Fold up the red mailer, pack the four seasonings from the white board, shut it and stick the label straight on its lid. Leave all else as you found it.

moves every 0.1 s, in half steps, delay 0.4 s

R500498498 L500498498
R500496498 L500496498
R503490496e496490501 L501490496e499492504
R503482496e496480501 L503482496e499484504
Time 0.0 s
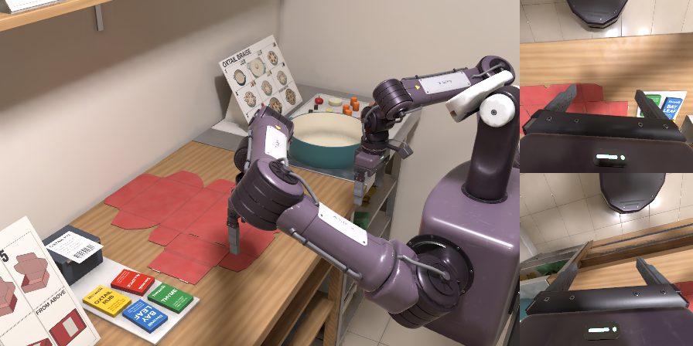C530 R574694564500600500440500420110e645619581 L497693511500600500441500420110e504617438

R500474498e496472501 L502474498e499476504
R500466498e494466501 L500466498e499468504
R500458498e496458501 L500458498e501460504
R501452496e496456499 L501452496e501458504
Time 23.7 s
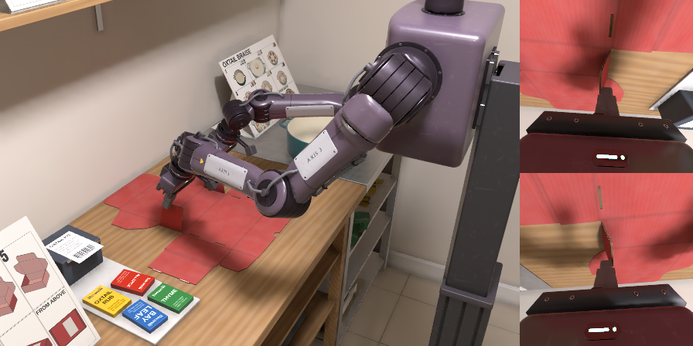C530 R466704620462591519453500412000e576646603 L438704566463591520453500412000e513646483

R598514482 L566516424
R595522480 L567522430
R593524479 L566524432
R593524479e587502503 L566524432
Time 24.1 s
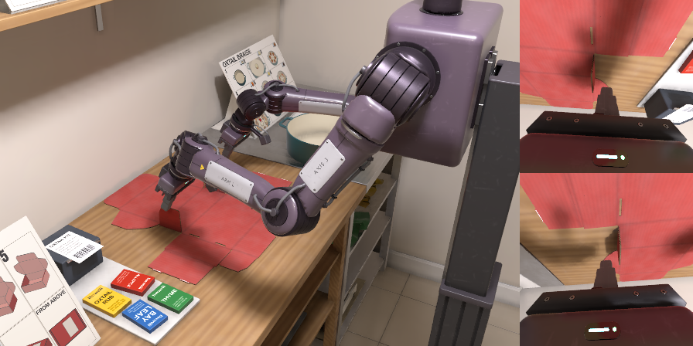C530 R478700623463591519453500412000e587651603 L443701554463591520453500412000e518651474

R597524478e590494509 L568524432
R595524476 L568526432
R589532475 L568532436
R576550472 L563550450
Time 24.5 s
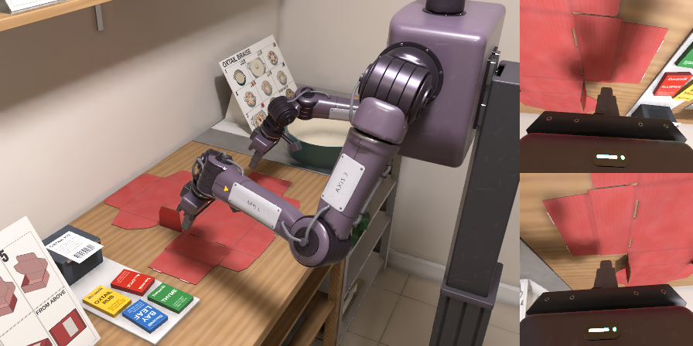C530 R499704619462591520453500412000e608656602 L458705538462591520453500412000e531655457

R555556475 L552556466
R528536489 L527534482
hold
hold
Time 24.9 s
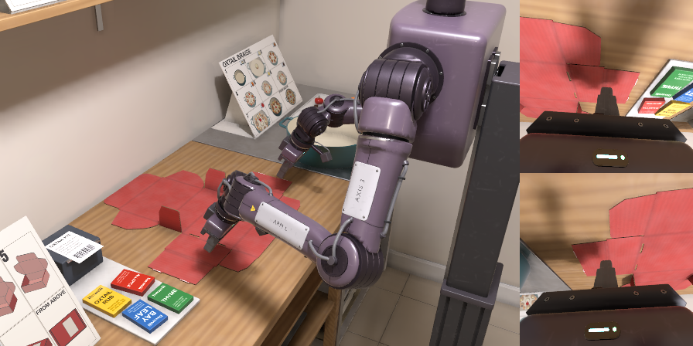C530 R523712613462591520453500412000e632650606 L475712522463591520453500412000e542650435

hold
R503498496
hold
R502498498 L505498497
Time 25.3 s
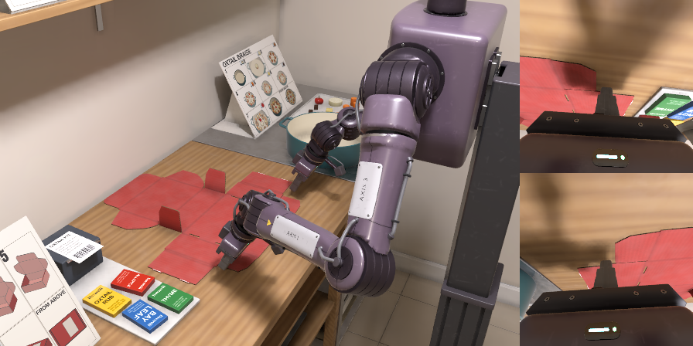C530 R528718611463591520453500412000e635648608 L480719519463591520453500412000e542648432

L505496497
hold
hold
R502520500 L504520501
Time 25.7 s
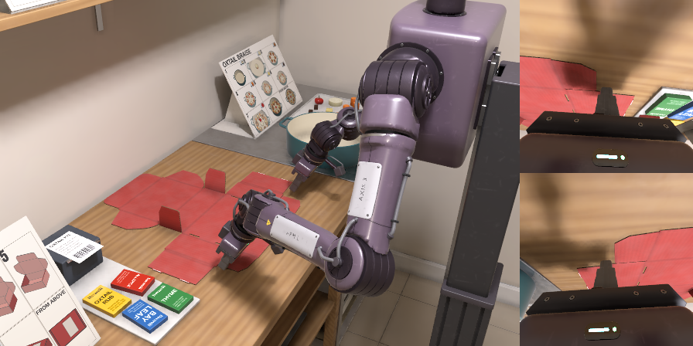C530 R528718611463591520453500412000e635648608 L480719519463591520453500412000e542648432

R502536498 L507536505
R498524489 L510526512e486502508
R493504483 L513506516
R494494485 L508494512
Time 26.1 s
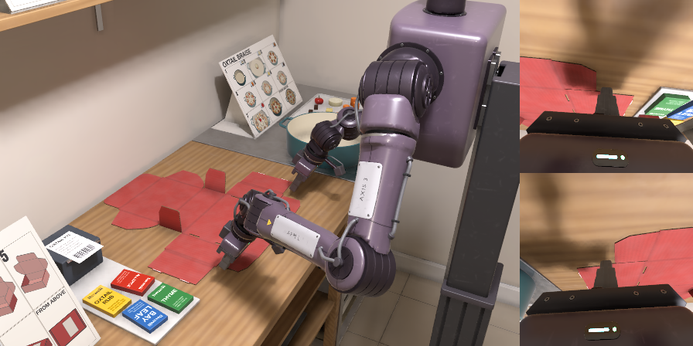C530 R528718611463591520453500412000e635648608 L480718519463591520453500412000e542648432

R497486491 L505486509
R499476496 L503476505
R499470492 L507472505
R498466488 L509466510
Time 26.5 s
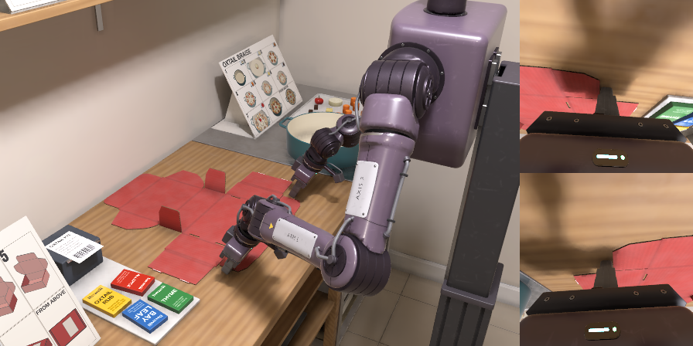C530 R527723609463591520453500412000e634649608 L482723521462591519453500412000e540648433

R495462483 L510462514
R491462480 L513464518
R488464476 L516466523
R483468469 L519470532
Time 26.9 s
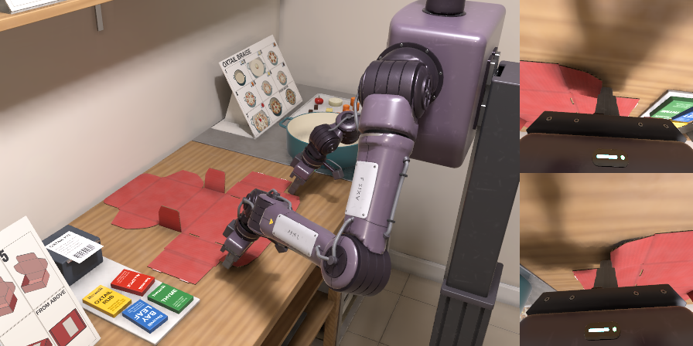C530 R527719609463591520453500412000e634649607 L482719522463591519453499412000e541648433

R480474462 L522476538
R474482449 L528484549
R470492440 L532494560
R468512438 L530508562
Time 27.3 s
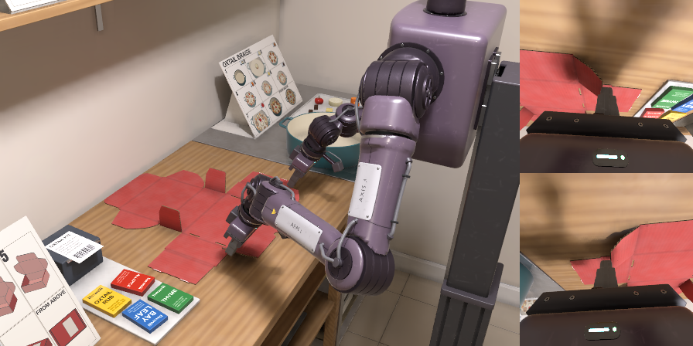C530 R525711605463591520453500412000e633651604 L484711526462591519453499412000e543650435

R469524444 L531520556
R474532449 L530530550
R479538456 L528538541
R485542467e462496512 L522544528
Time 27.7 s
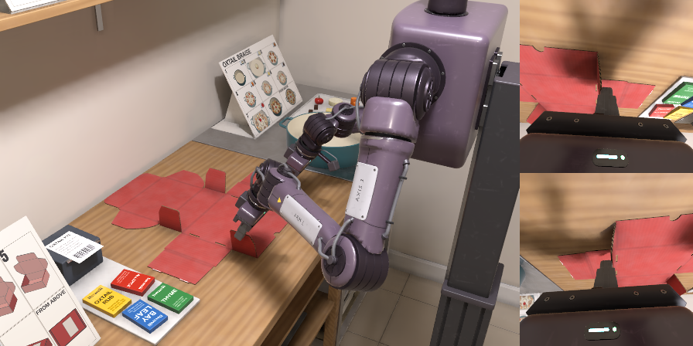C530 R520706594463591520453500412000e627654603 L490707536463591520453500412000e540653441

R492542478 L513544516
R496530489 L509530510
R501510496 L504508503
R507474505 L499476492
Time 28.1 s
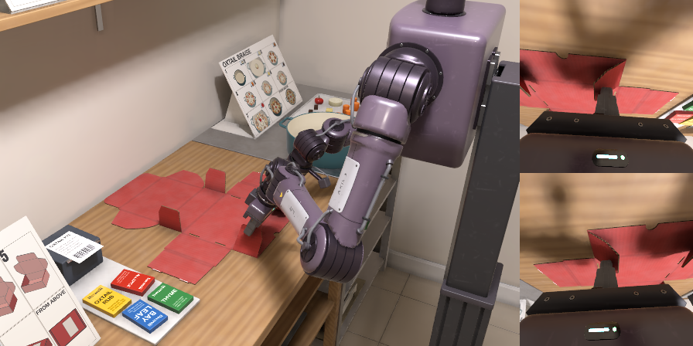C530 R513714583463591520453500412000e617654606 L495714548463591519453500412000e532653449

R514448515 L493448481
R518442525 L489442470
R523450534 L484450463
R526460541 L477460458
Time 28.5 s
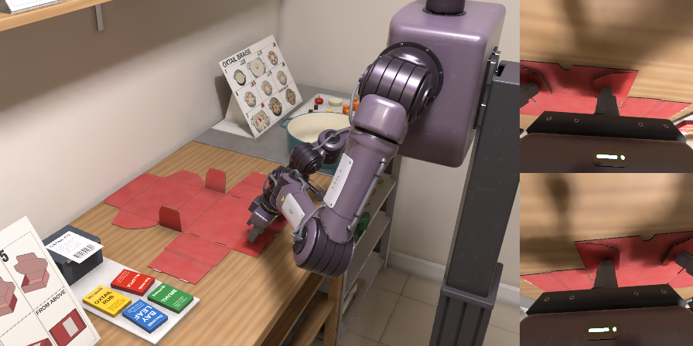C530 R512719581463591520453500412000e614653607 L497720550463591520453500412000e530653450

R525468543 L475466455
R520464536 L480464462
R512460526500500498540 L486462473500498502536
R481472507501500496540 L498474489504500511500
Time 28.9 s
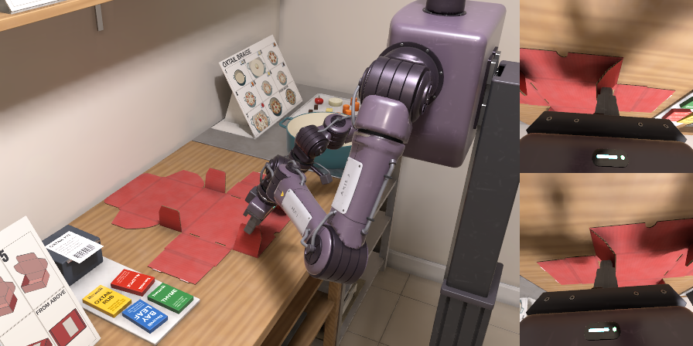C530 R515709586462591519453499412000e621653605 L494709544463591520453500412000e536653446

R449486489499500494540 L507492505511500520500
R432492480497500493540 L509502508513500520500e382426456
R435498477497500495540 L508504501511500518500e404436482
R441500478498500498540 L512500502513500520500e422452505
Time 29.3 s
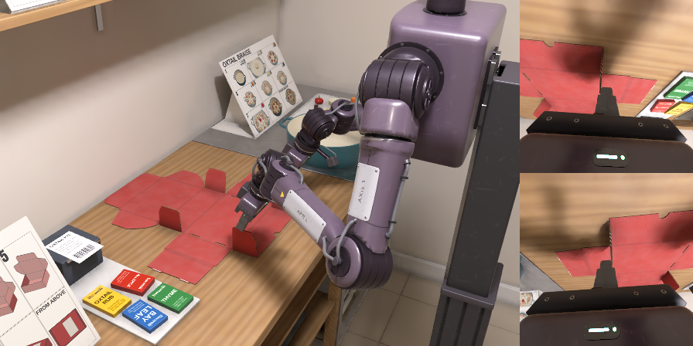C530 R519701594463591519453500412000e627656597 L490701536462590520453500412000e545654443

R445502478500500500540 L514500502513500520500e435468524
R439506477500500502540 L516500503510500522500
R431510474500500502536 L516500503512498524500
R431526478 L510500500509498518500
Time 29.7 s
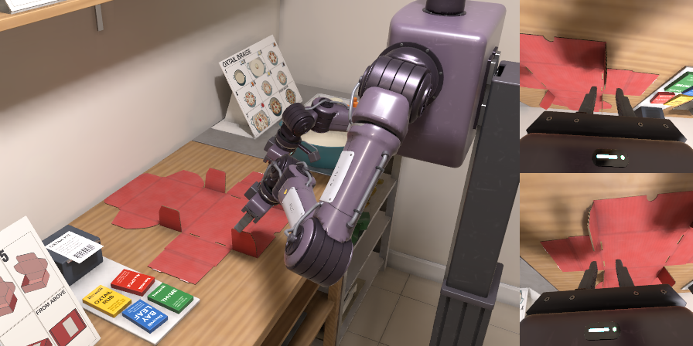C530 R506699591467593517453500411041e612660590 L491701538450582527453500412036e522640434

R434548485
R448570495
R469584505
R488564510
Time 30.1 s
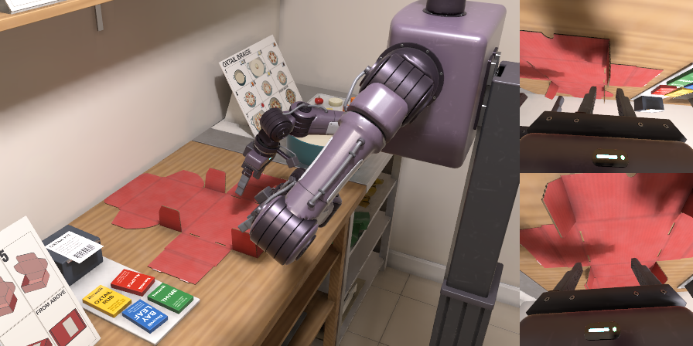C530 R490702584467593517453500411105e593657592 L494701538436568535453500412036e510637443

R499524506
hold
hold
hold
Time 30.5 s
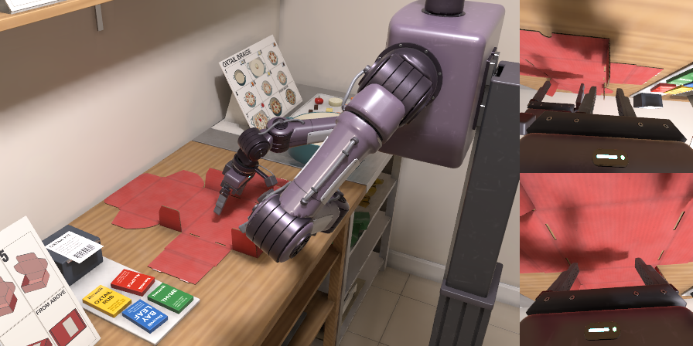C530 R479716584467593518453501412106e585654593 L493701538434567535453500412036e510637444

hold
R504500501
R506498499 L502498502
hold
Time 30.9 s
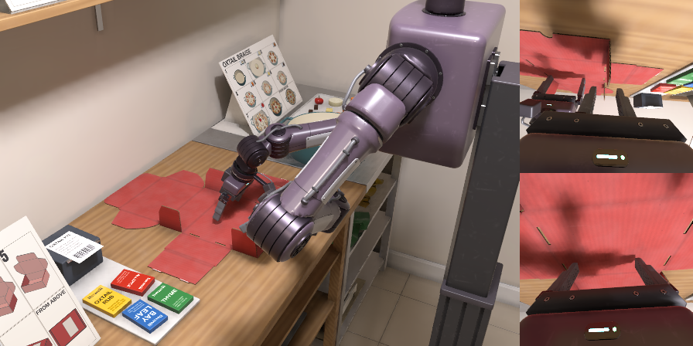C530 R479719584467593517454500411106e584654594 L494701538434567535453500412036e510637444

L504498501
hold
hold
R504506503 L504522501e499500504
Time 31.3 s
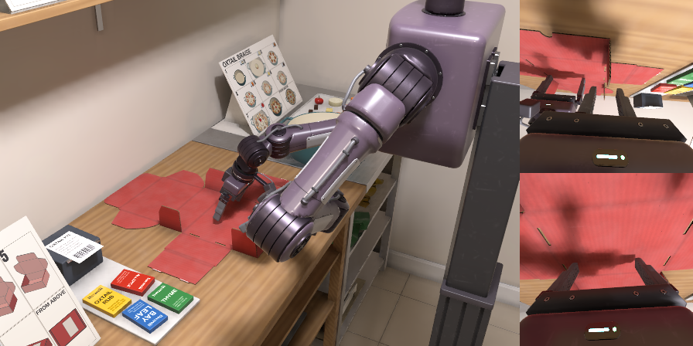C530 R479719584467593517454500411106e585654594 L493701538434567535453500411036e510637444

R504516503500502500500 L504544503
R504524501 L502550502
R502526498 L502546500
R502516500 L502528500
hold
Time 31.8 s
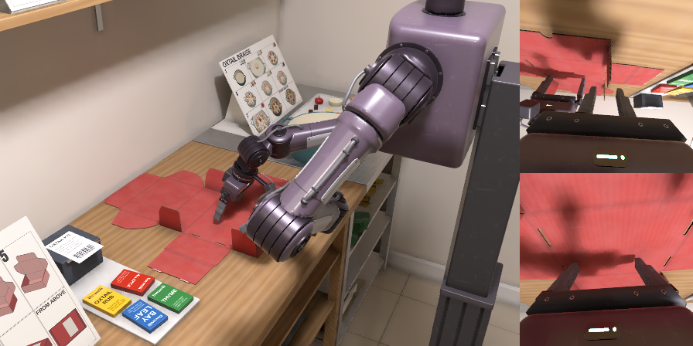C530 R480720584467593517453500411106e585654594 L494703538434567535453500412036e510637444

hold
L500498500498500498464
L500498500
hold
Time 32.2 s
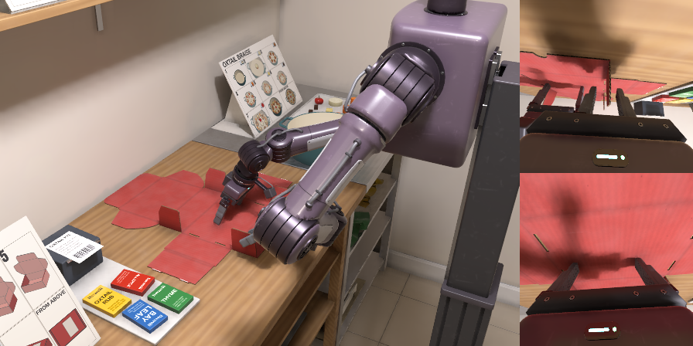C530 R480722584466592518453500412106e584653594 L494712539434567535453500412036e512640446

hold
hold
hold
hold
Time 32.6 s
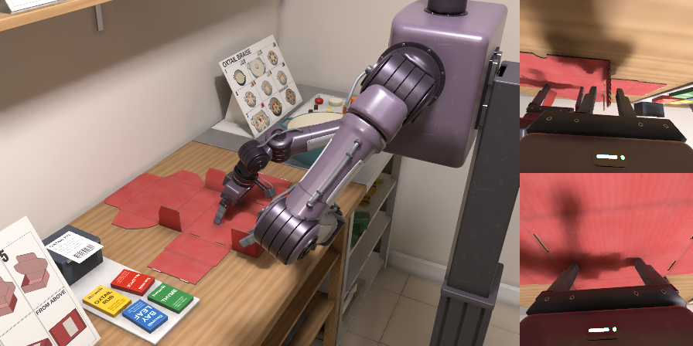C530 R480722584467593518453500412106e584653593 L494712539435568534453500412034e512640445

L497496506494500489500
L492490509488500476500e516494464
L490490510486502473500e537510462
Re493498503 L488490512488502476500
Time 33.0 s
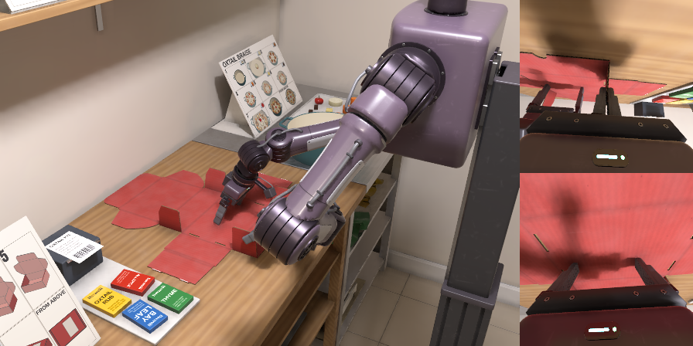C530 R480722584467593518453500412106e584653593 L494712539435568534453500412003e512640445

L488490512490500478500
L485490514490500478500
L485492514488500476500
L484492513488498474500
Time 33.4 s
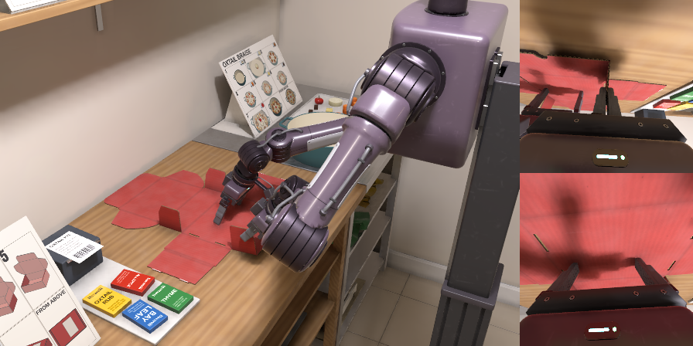C530 R480722584466592518453500412106e584654594 L492711539446579528453499412003e516640439

L482494513487498471500
L480496513485498471500
L480498513486498473500
L475500518491498482500
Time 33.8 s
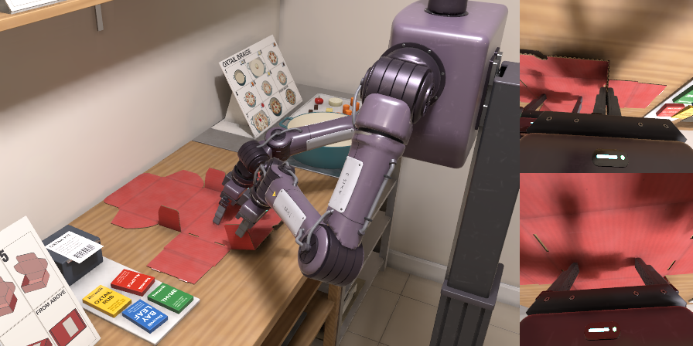C530 R479722585466592518452500412106e583653594 L489709541463591519452499412003e534653445

L463504524495500493500
L455510529500500500500
L453518528502496502500
L457526527502498502500
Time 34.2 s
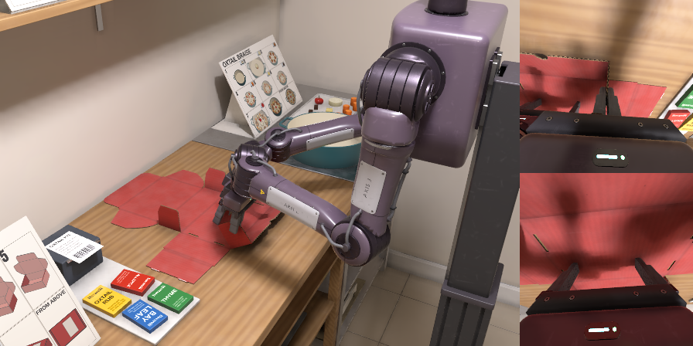C530 R479722585466592518452500412106e583653594 L485708543487599507453500412003e550661479

L461532524
L466538523500498502500
L470542519
L480536513
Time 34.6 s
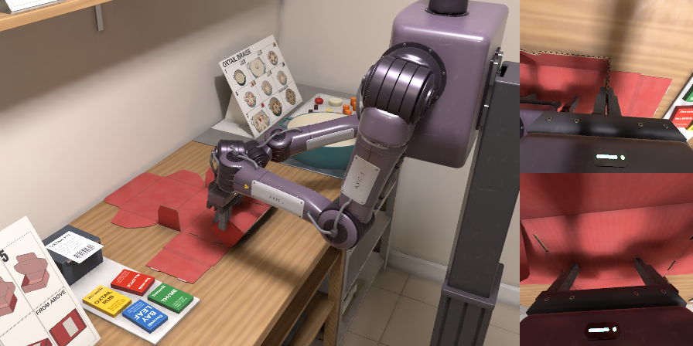C530 R479722585466592518452500412106e583653594 L477710547491599505453500412003e540659484

L493522505501498504534
L500512502
L500512502502500502500
hold
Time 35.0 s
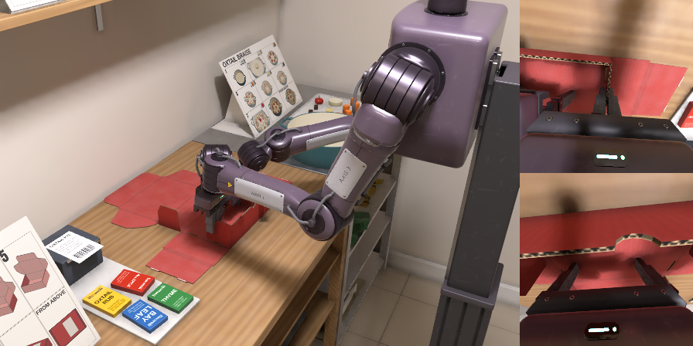C530 R479722585466592518452500412106e583653594 L469716551492600504453500412003e532656486

hold
hold
hold
hold
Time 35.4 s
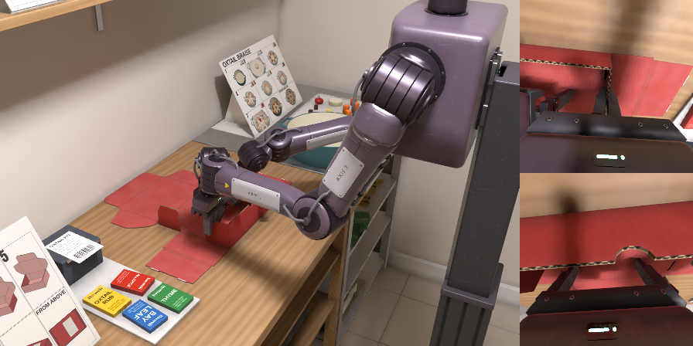C530 R479722585466592518452500412106e583653594 L469716551491600505453500412003e532656485

hold
L495474503
L486434508
L468424521502500502500
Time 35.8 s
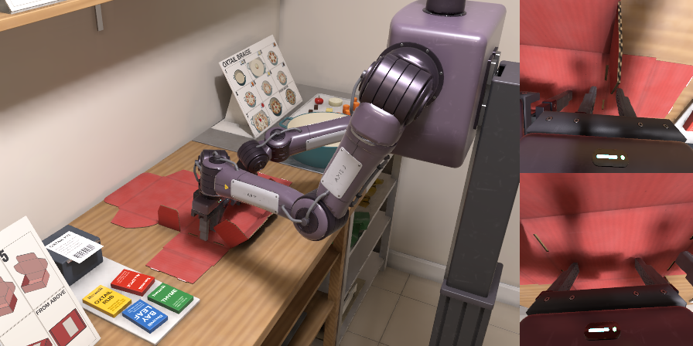C530 R479722585466592518452500412106e583653594 L469718552491599505453500412037e532656484

L446442533503500507500
L426466542504500511500
L417488549506500511500
L415498548508500512500
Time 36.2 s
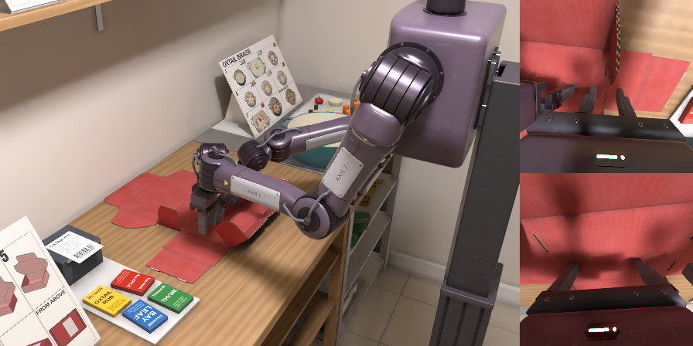C530 R479722585466592518452500412106e583653594 L467709553490599506453500412037e532655489

L415500546508500514500
L438500532506500511500
L474498512503500507500
hold
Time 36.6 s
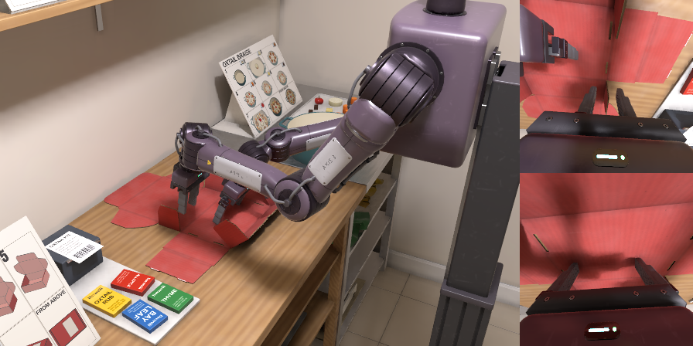C530 R479722585466592518452500412106e584653594 L450703563483598509453500412037e517646494

hold
hold
hold
hold
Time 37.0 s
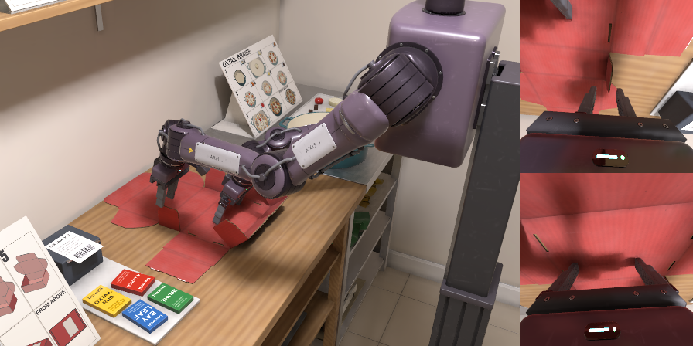C530 R479722585466592518452500412106e584653594 L439703568477597512453500412037e511641497

L500502498
hold
hold
L500504500
L500526502
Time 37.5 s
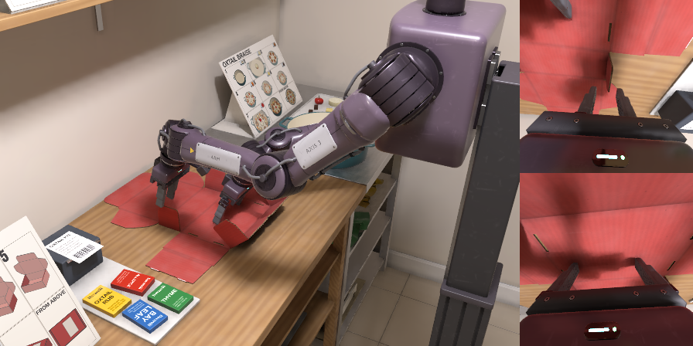C530 R479722585466592518452500412106e584653594 L439703568477597512453500412037e512641497

L500550502
L498560502500502500500
L497554504
L500532502
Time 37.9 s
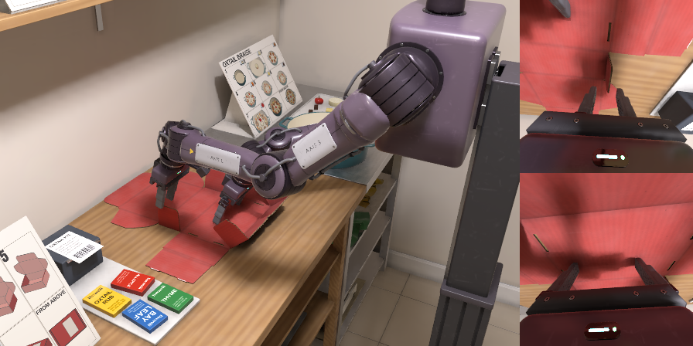C530 R479722585466592518452500412106e584653594 L438705568477597512453500412037e511641497

hold
hold
L503500496500500500497
L500500498
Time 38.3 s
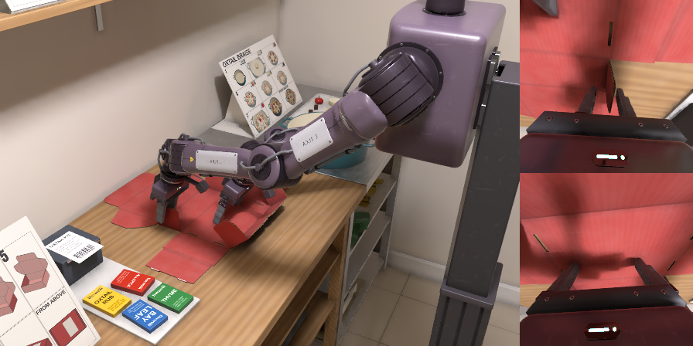C530 R479722585466592518452500412106e584653594 L438717569477597512452500412037e510638500

hold
L502498500500500500497
hold
L502498498500500500497
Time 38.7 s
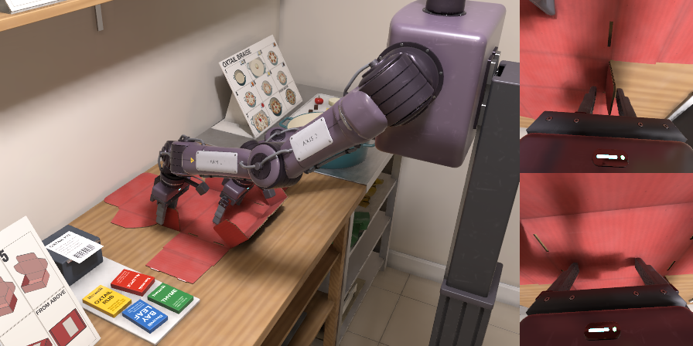C530 R479722585466592518452500412106e584653594 L438717569477597512452500412037e510638500

hold
L502498498500500500497
hold
L502500498500500500497
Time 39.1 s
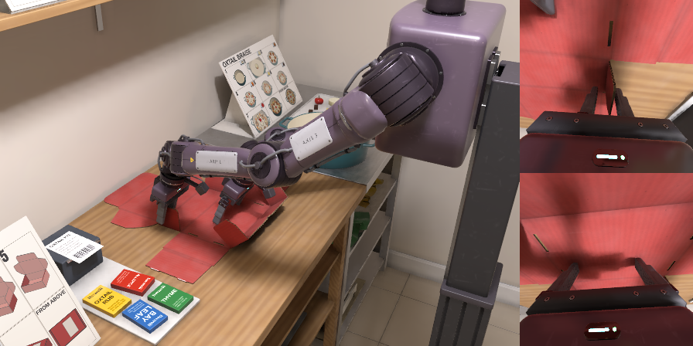C530 R479722585466592518452500412106e584653594 L438717569477597512452500412029e510638500

hold
L500498498500500500497
hold
L502498498500500500497
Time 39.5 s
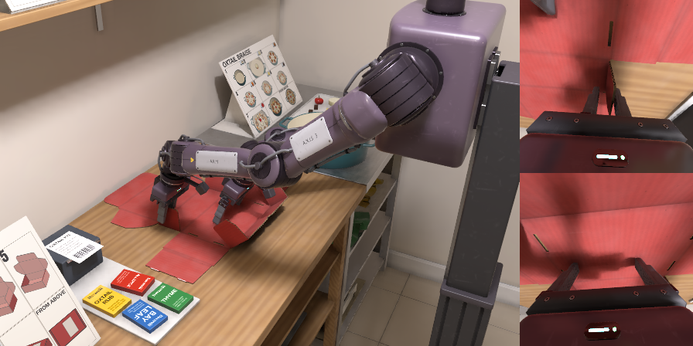C530 R479722585466592518452500412106e584653594 L438717569477597512452500412023e510638500

hold
L502500498500500500497
hold
L502498500500500500497
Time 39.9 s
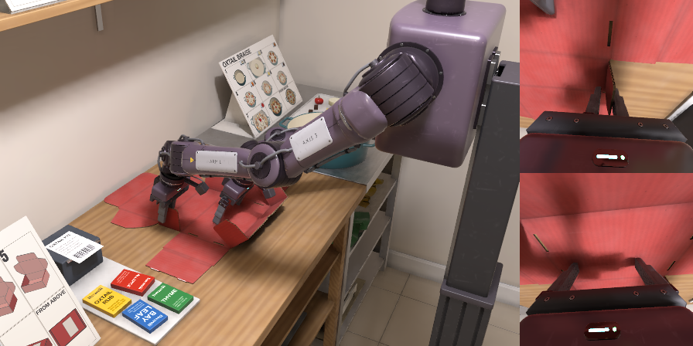C530 R479722585466592518452500412106e584653594 L438717569477597512452500412017e510638500

hold
L500498498500500500497
hold
L502498498500500500497
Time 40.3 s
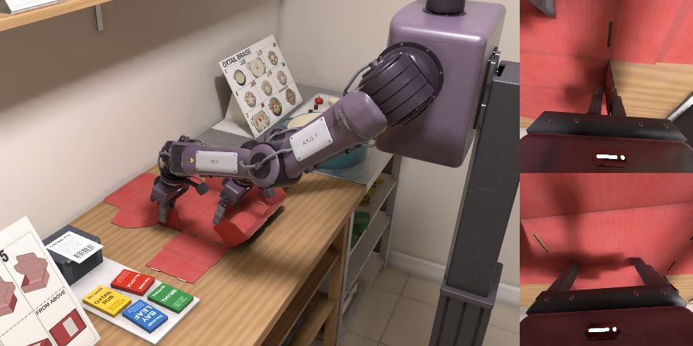C530 R479722585466592518452500412106e584653594 L438717569477597512452500412011e510638500

hold
hold
L502496498502500502500e494496497
L510486491506500511500e505524458
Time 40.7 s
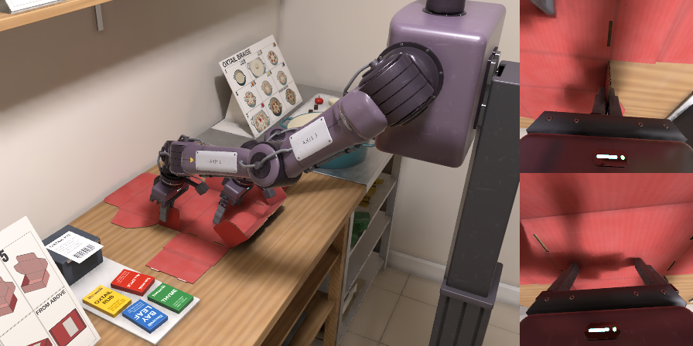C530 R479722585466592518452500412106e584653594 L438717569477597512452500412003e510637500

L520476487513500520507e521550424
L531470483512500522500
L540470482511502518500
L545478485507504507500
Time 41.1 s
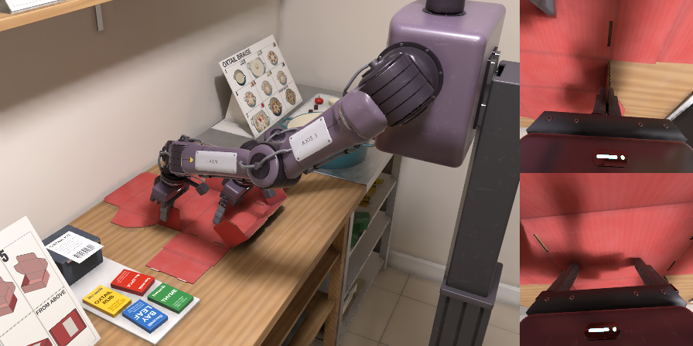C530 R479722585466592518452500412106e584653594 L438717569475596513452500412003e509638500

L547486486
L547498486500504498507
L547508486
L547516484499504496500
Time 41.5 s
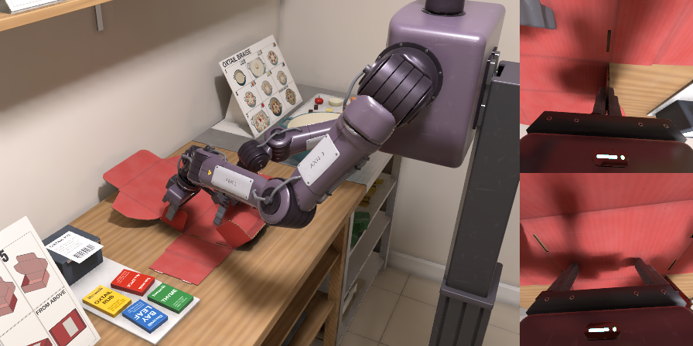C530 R479722584467593517454500411106e584653594 L444712564459589521454499411004e515648481

L547524484
L543532485
L538534488
L525530496
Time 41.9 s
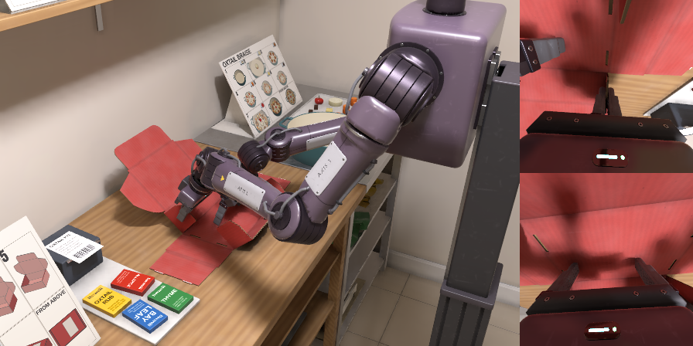C530 R479722584467593517454500411106e584653594 L453712559458588522453500412004e521652471

L512526500
hold
hold
hold
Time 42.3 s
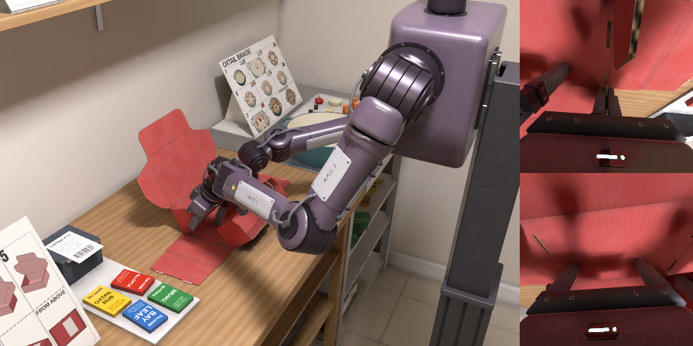C530 R479722584466593518454500411106e584653594 L459716556458588522453500412004e523653467

L503510505498502498527
hold
hold
hold
hold
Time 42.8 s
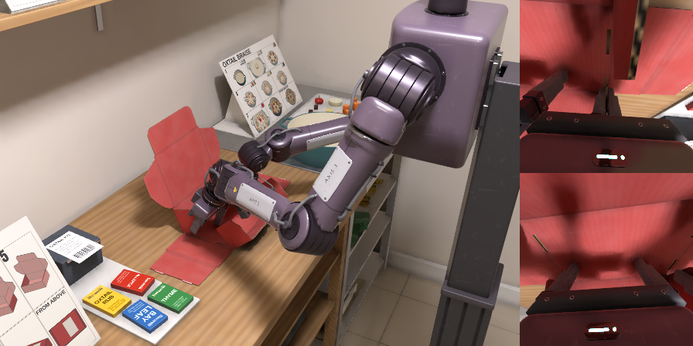C530 R479722584466593518454500411106e583653594 L459718556459589522453500412004e524653467

hold
L496496501500500498500
L481490507494498489500
L467484515488498478500
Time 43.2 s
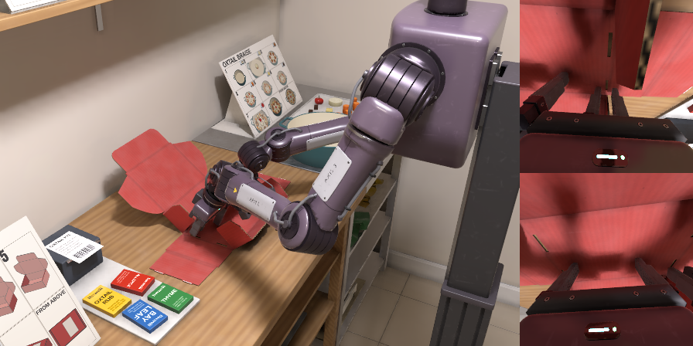C530 R479722584467593517454500411106e584653594 L460719557460589521452500412026e524654468

L462480520485498471500
L464480518483496471500
L464478518483496471500
L469478517484498473500
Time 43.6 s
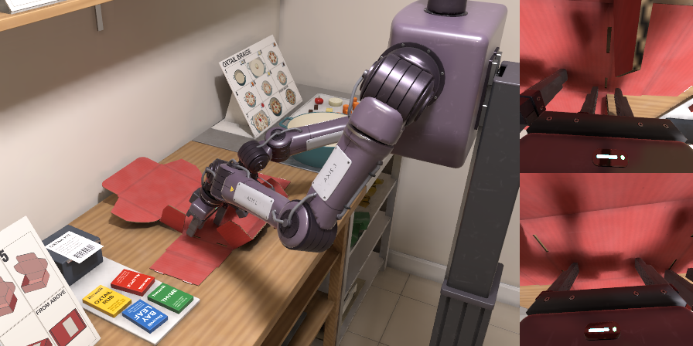C530 R479722584466593518453500412106e584653594 L458718557463591520453500412031e523653471

L484484511491498484500
hold
L502500498500500500500
hold
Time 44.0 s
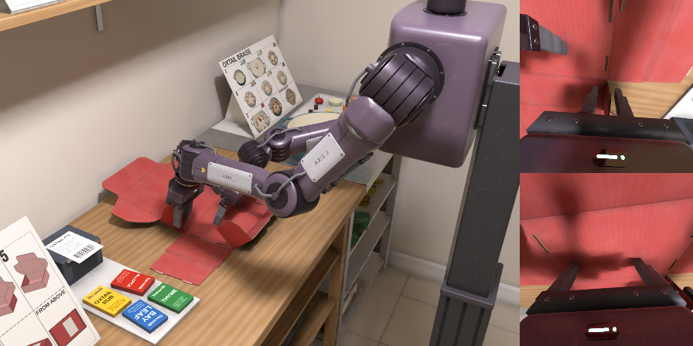C530 R479722584467593517453500412106e584653594 L449714561485598508455500411031e516646493

L498502500
L489508506
L478514510502500502500
L475516514503500505500
